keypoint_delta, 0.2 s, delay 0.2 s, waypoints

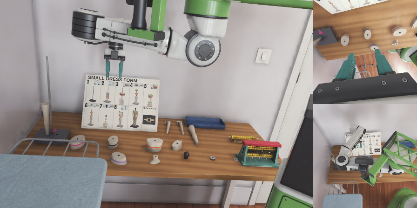R -167 342 1127, 1 98 -20, 100 1 6, 48. Base. Camera 683, 4 38 92, 99 -10 0

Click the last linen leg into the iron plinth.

R599550520502501500502499500 B500500500
